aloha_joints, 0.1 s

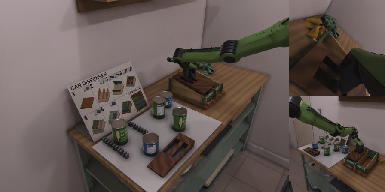R joints 33 45 34 -93 101, 350 -656 917, -10 6 -99, -73 -69 3, 3, tips 15 34 124, 16 60 125, 7 44 65, -10 37 60. Torso joints 830. Base. Camera 675 553 1541, -3 -86 -52, -100 4 -2
[0.571, 0.781, 0.601, -1.626, 1.762, 0.03, 0.015, 0.034, 0.124, 0.016, 0.060, 0.125, 0.007, 0.044, 0.065, -0.010, 0.037, 0.060, 0.830, 0.000, 0.000, 0.000]

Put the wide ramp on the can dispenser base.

[0.569, 0.784, 0.614, -1.638, 1.760, 0.00, 0.020, 0.069, 0.106, 0.023, 0.025, 0.106, 0.007, 0.044, 0.066, -0.010, 0.037, 0.060, 0.815, 0.000, 0.000, 0.000]
